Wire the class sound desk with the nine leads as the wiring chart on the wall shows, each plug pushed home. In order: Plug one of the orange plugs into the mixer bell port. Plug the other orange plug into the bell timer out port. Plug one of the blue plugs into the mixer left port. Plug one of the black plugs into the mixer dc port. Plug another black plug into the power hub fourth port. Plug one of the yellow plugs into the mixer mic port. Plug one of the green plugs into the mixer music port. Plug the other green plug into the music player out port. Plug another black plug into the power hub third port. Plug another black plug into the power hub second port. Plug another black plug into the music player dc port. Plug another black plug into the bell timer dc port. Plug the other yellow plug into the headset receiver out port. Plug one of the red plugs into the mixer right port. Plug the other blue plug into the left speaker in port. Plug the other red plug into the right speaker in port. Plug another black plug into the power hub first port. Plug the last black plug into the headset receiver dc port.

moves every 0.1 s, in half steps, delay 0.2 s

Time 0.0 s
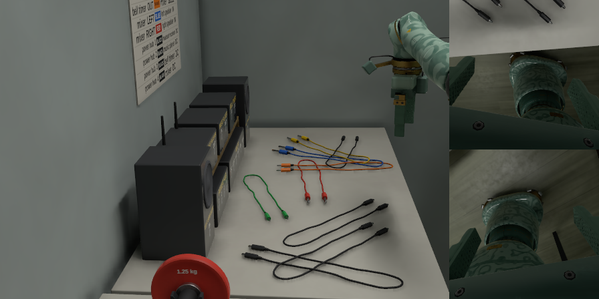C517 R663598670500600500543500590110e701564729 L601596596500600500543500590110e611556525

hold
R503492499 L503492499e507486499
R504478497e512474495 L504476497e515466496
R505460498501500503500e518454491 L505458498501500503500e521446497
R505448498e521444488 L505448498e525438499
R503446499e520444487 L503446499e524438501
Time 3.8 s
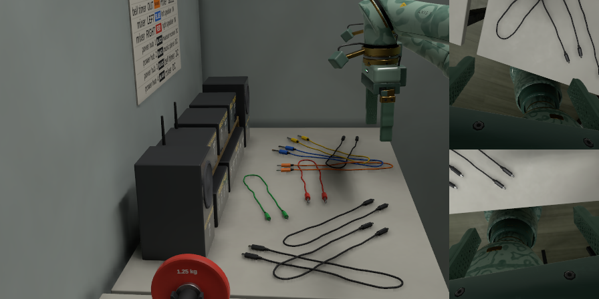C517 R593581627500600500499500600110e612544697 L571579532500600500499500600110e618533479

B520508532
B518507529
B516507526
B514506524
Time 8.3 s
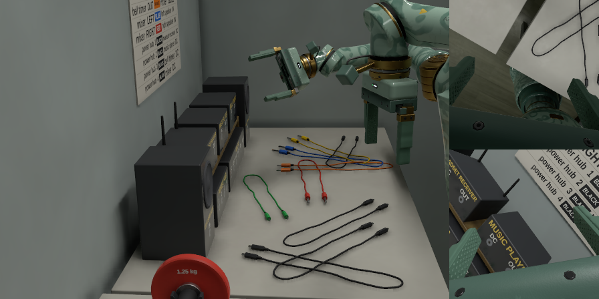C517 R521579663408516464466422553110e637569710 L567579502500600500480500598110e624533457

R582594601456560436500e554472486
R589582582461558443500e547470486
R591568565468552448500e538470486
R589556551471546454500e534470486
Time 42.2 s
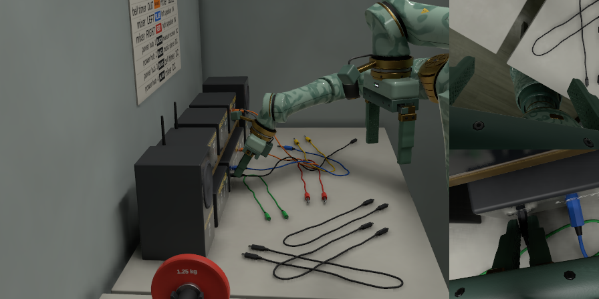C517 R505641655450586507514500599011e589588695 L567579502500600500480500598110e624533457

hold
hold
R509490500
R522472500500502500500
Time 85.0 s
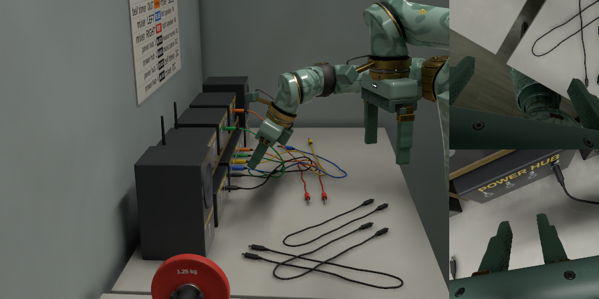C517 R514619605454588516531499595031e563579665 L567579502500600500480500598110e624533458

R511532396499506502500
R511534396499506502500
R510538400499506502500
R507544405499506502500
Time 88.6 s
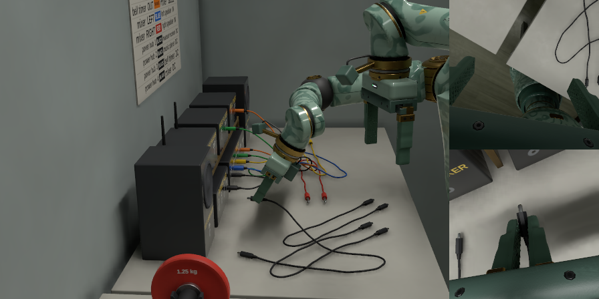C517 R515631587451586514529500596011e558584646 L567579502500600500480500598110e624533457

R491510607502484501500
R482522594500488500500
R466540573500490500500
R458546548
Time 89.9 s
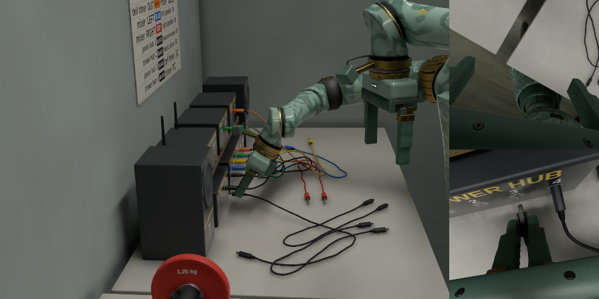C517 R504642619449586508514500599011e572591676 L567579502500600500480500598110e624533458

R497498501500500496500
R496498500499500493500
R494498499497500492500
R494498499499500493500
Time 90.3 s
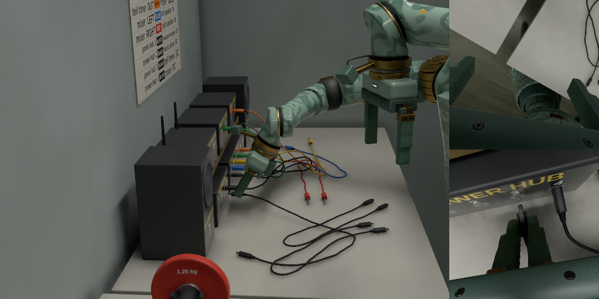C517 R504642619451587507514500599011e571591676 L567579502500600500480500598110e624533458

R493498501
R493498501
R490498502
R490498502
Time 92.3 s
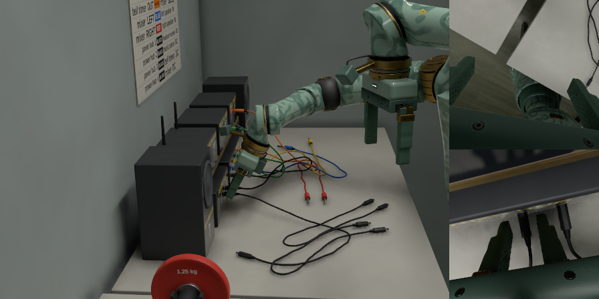C517 R499642620455589507514500599030e569590673 L567579502500600500479500598110e624533457

R528466494
R543452477
R554448458
R555460434
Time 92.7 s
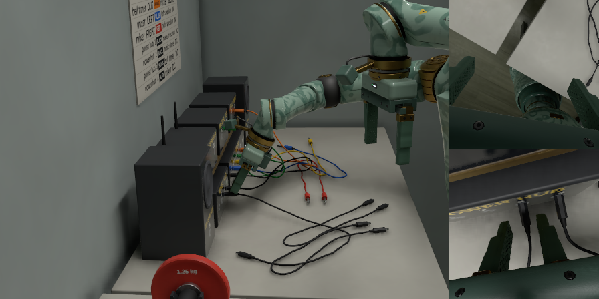C517 R504637618454589506514500599030e570589675 L567579502500600500480500598110e624533458

R552474414499500497500
R550482404500500496500
R549484406
R546486411
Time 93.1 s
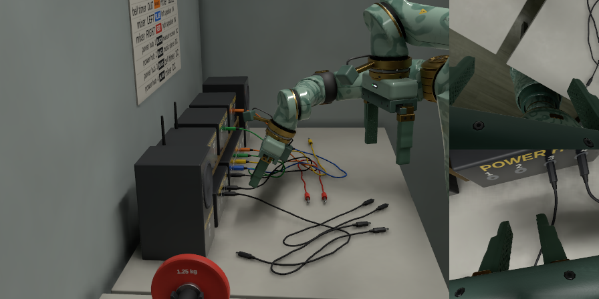C517 R515629603455589506514500599030e566585669 L567579502500600500480500598110e624533458

R543488418499500497500
R534492436
R525492454
R513496478
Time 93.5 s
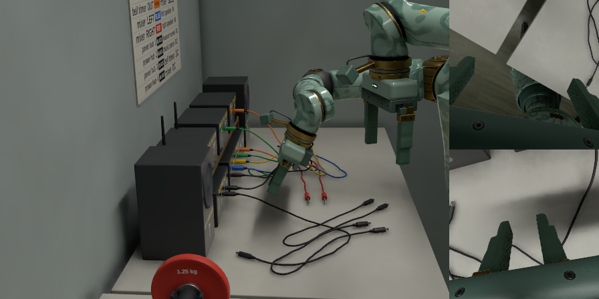C517 R525626584456590506514500599030e559581654 L567579502500600500480500598110e624533458

R504498493
hold
hold
hold
B500495494
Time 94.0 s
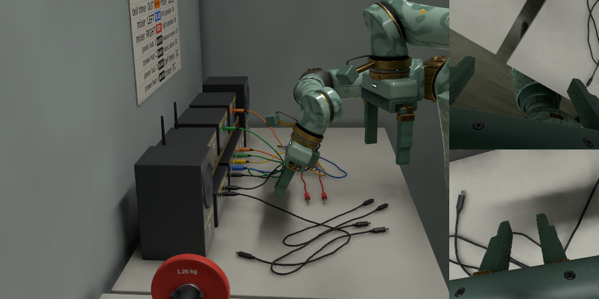C517 R527626579456590506514500599030e558579648 L567579502500600500480500598110e624533458

B500486482
B499476469
B498467458
R502498505 B497459448
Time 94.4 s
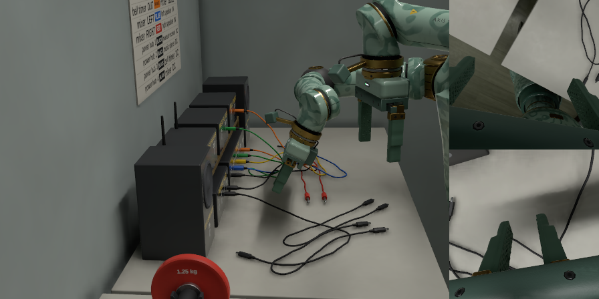C517 R526626588457590508517500598030e559579654 L564579509500600501483499599110e620533461

B496452438
B496448432
B495443427
B495442426
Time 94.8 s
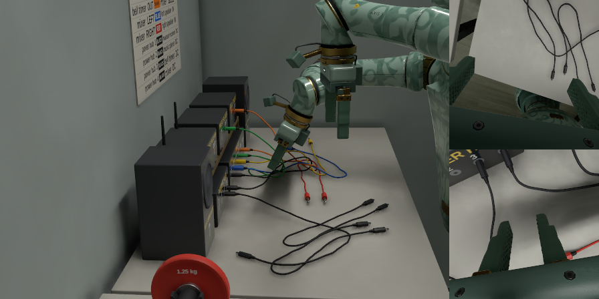C517 R528626632459590515534500594030e570579688 L551579548500600500500500600110e601533488

B495442426
B495443428
B495446431
B496452438
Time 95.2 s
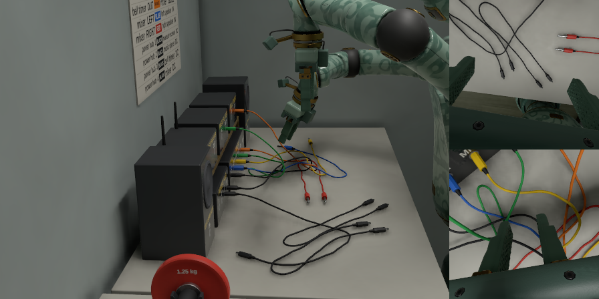C517 R542626689463590524554500584030e595579733 L546579601500600500523500597110e580533531

B497458446
B498467458
B499476469
B499485481
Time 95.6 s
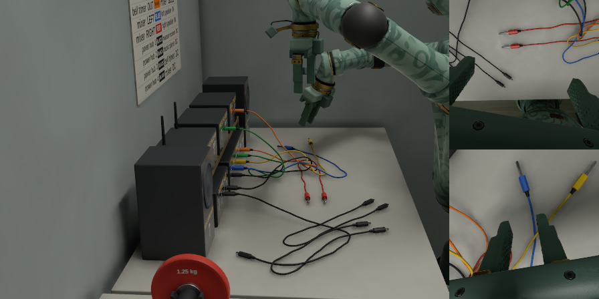C517 R562626730468590530568500573030e625579766 L550579644500600500540500592110e571533571

hold
hold
hold
hold
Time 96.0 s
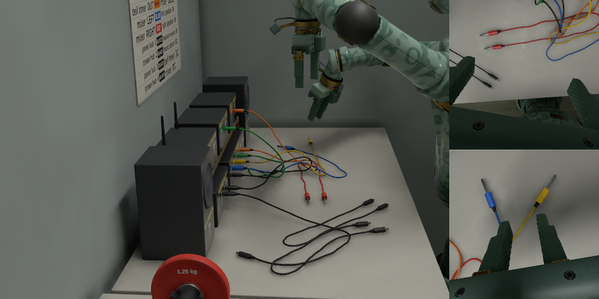C517 R569626740469590531572500570030e636580776 L553579655500600500544500590110e570533585

hold
hold
hold
L502510487501512503496
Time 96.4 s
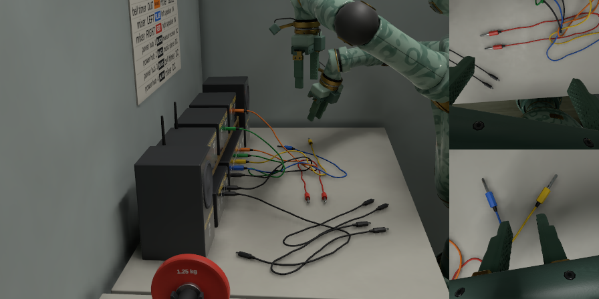C517 R569626740469590531572500570030e636579776 L553579654500600500544500590110e570533584

L505520476502526505489
L508530462505540507500
L511540452507552508492
L511546445509558509500
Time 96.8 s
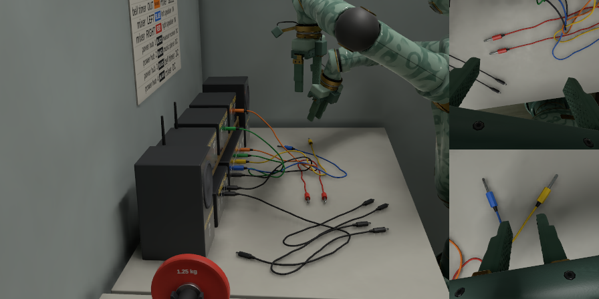C517 R569626740469590531572500570030e636579776 L553582650497600502556500583099e570536581

L511546445509560509492
L514546445510562507500
L514548445511562505492
L514548445512560504500
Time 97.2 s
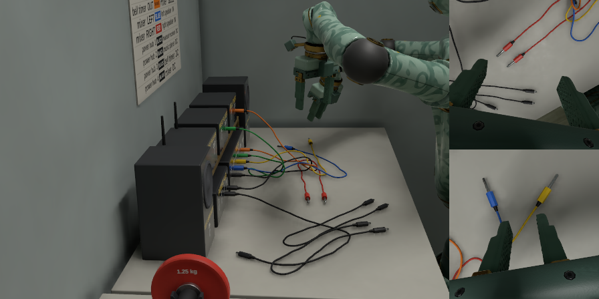C517 R569626740469590531572500570030e636579776 L555592639493599511586500551083e571550565

L516548445513562502493
L518546446513562500500
L518546446513560500492
L517546444513560500500
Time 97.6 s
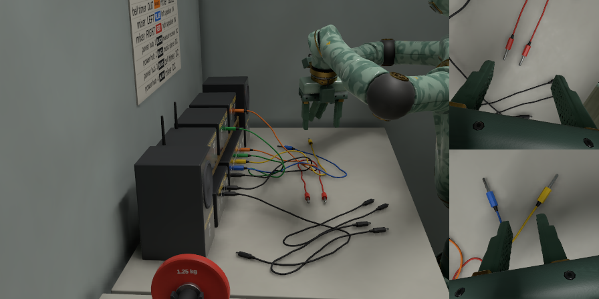C517 R569626740469590531572500570030e636579776 L558603626499597523600500506068e581565549

L518546442513562497492
L519548440512564495500
L520548443510562494492
L519546440511562492500
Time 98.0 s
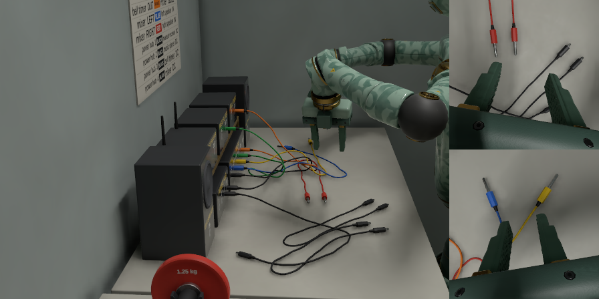C517 R569626740469590531572500570030e636579776 L562614614513594530592500460052e594574539

L520546438509562491492
L520548438509562491500
L519552436507560490494e504508500
L520558432505556489500e504510500
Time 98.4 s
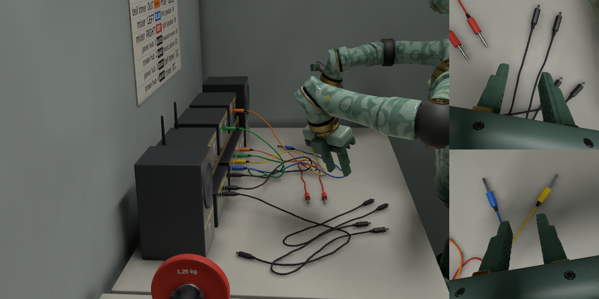C517 R569626740469590531572500570030e636579776 L566624601533590527564500423036e600576536

L518560433504546493500e507508499
Re501500498 L514552445500528496500e509506496
L510538462499512497500
L504520482
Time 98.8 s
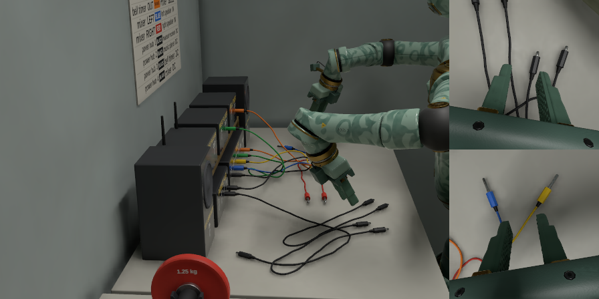C517 R569626740469590531572500570030e635580776 L570637586548586516530500405030e601578535

L503506495
L501498498499500502500
hold
L502500501
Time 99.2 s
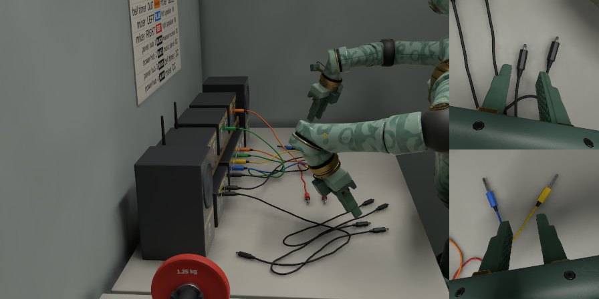C517 R569626740469590531572500570030e635580776 L571641583549586514528500404030e603578535

L506510505
L513522506
L517528506
L521530508
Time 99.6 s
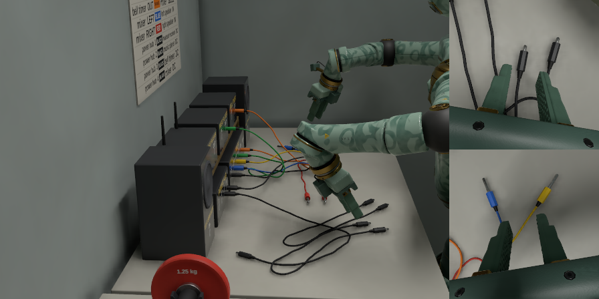C517 R569626740469590531572500570030e635580776 L572643583548586514528500404030e603579535

L516528508
L511520505
L507510504
L504504502500498500470
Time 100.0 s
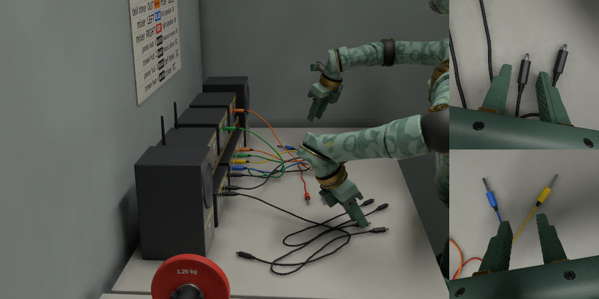C517 R569626740469590531572500570030e635580776 L575649585549586514527500404030e603579535

hold
hold
hold
L501494498
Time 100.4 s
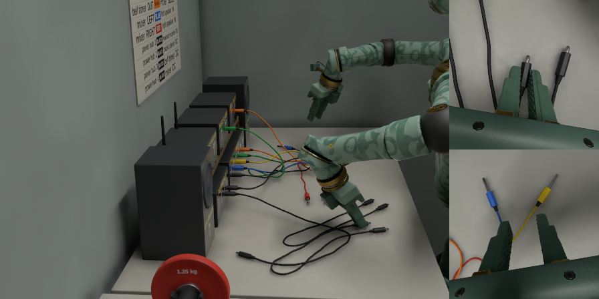C517 R569626740469590531572500570030e635580776 L576650585549586514528500404010e603579535

L496476498
L491456500500496500500
L479440507500480500500
L465436512501462498500
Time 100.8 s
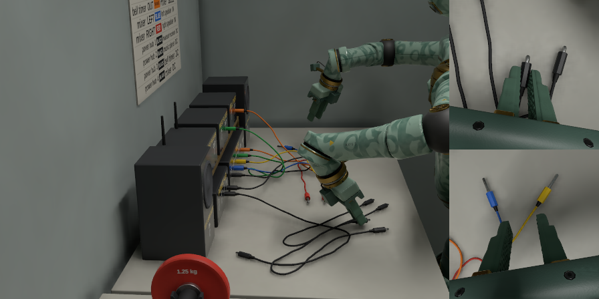C517 R569626740469590531572500570030e635580776 L575647585548586514529500404010e604579534

L457452519501448498500e504502500
L454474524501442498500e504504500
L454484526501438498500e507502499
L453484523503436499500e509502500
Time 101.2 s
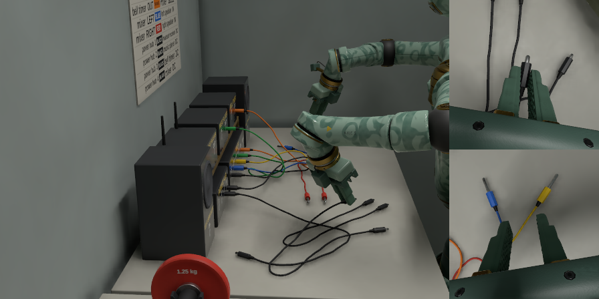C517 R569626740469590531572500570030e635580776 L567636588542586529557500418010e605578534

L451484522502436501500e511504496
L451486522502438501500e510504498
L451488522502438501500e511504496
L450488520502436501500e511502496
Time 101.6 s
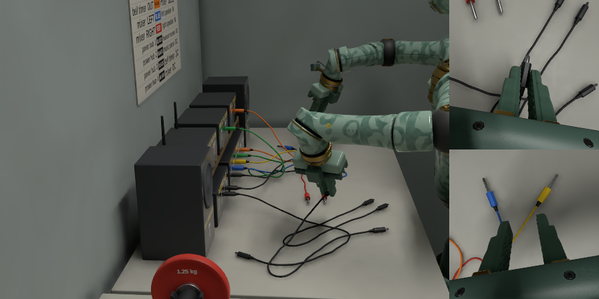C517 R569626740469590531572500570030e635580776 L557632593525586546588500453010e606579533

L451488518502436501500e508502497
L450490520502436501500e505502498
L450494520502438501500
L449496517501438503500
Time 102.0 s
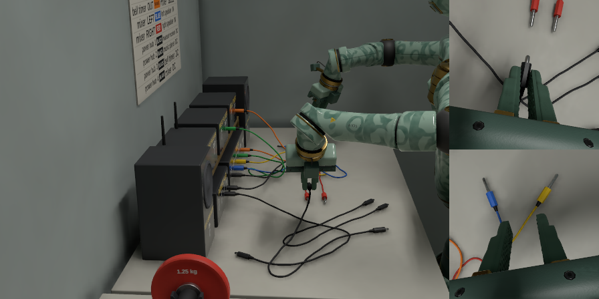C517 R569626740469590531572500570030e635580776 L545630598501585553600499500010e608579533

L450500515501436503500
L450500515501436503500
L450502515501436503500
L451502514501436503500
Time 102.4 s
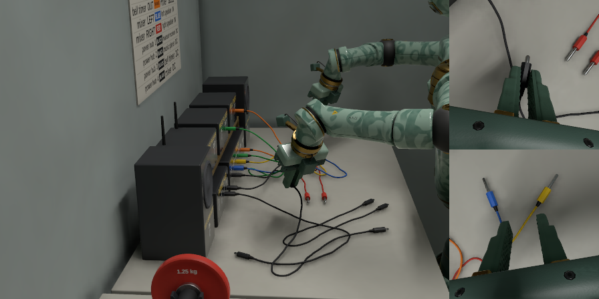C517 R569626740469590532572500570030e635580776 L534630602476585548589500545010e606578533

L452502512501438503500
L452504512501436503500
L449504513499436502500
L447510512499438502500
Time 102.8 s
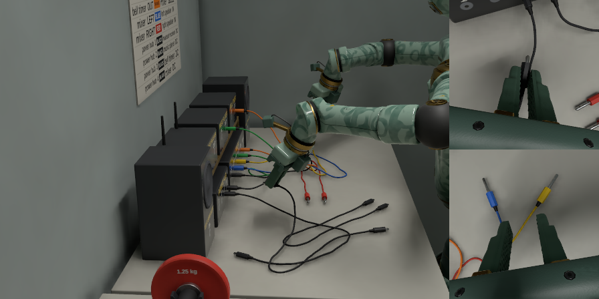C517 R569626740469590532572500570030e635580776 L523630605456584532558500581010e600577536

L438526512501448503500e429490545
L434544512499462502500
L445544508499480502500
L464536505499494502500
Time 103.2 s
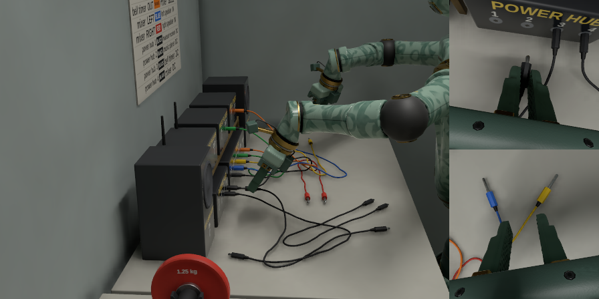C517 R569626740469590532572500570030e635580776 L510635607446584511520499598010e586575544

L483518503
L496506500
hold
hold
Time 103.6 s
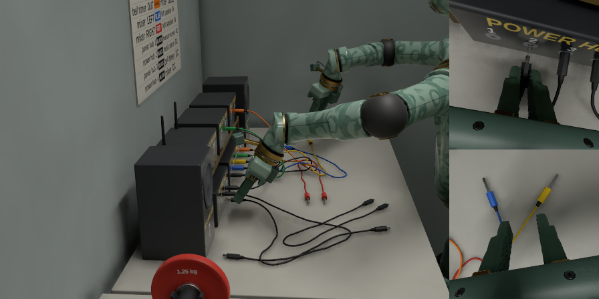C517 R569626740469590532572500570030e635580776 L503641608445583508514500599010e578575551

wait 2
L502498501
hold
L502498501
L502498501
hold
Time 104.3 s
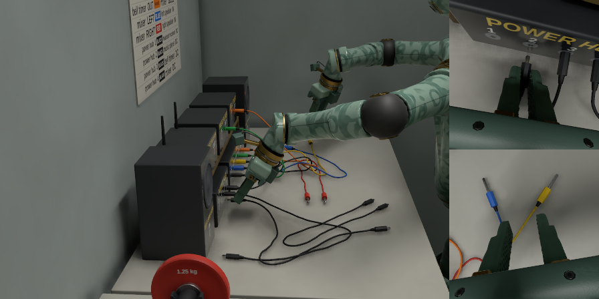C517 R569626740469590531572500570030e635580776 L503641608445583508514500599010e578575551

hold
hold
L498498499
L494500499501500503500
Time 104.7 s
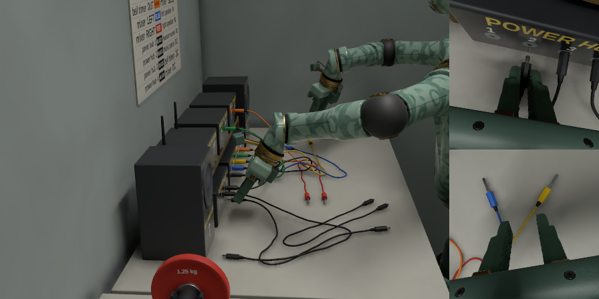C517 R569626740469590531572500570030e635580776 L503641609445583508514500599010e578575551

L491502500
L490502502500500504500
L490502502
L493500501
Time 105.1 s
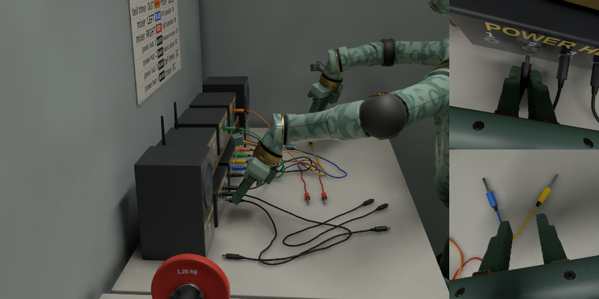C517 R569626740469590531572500570030e635580776 L502642609444582508514500599010e578575551

L493498501
L491498500
L491500500
L488500501
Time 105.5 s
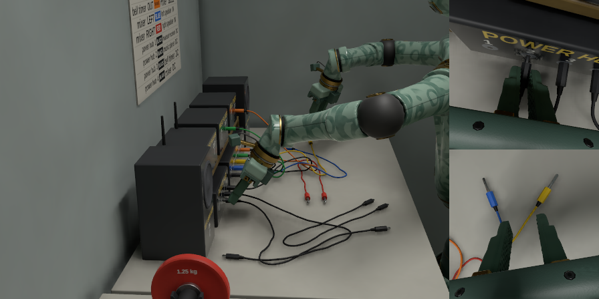C517 R569626740469590531572500570030e635580776 L500642609443582508514500599010e577576552

L487500500
L487500500
L484500501
L481500502
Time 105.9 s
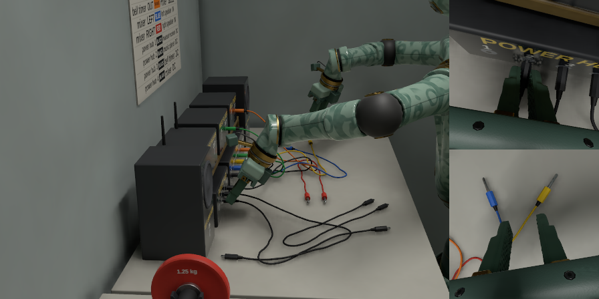C517 R569625740469590531572500570030e635580776 L499642609444582508514500599010e576576553

L484500501
hold
hold
L492500498
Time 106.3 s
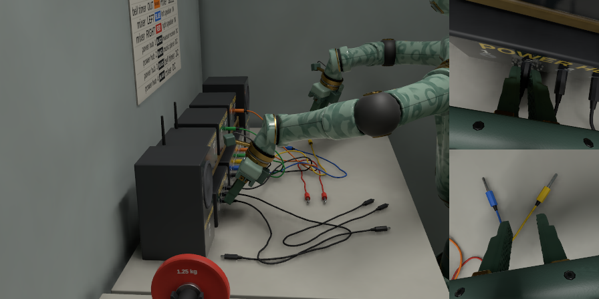C517 R569625740469590531572500570030e635580776 L498642609445583508514500599010e575576554

L498500499500500504520
L498500499
L498500499
hold
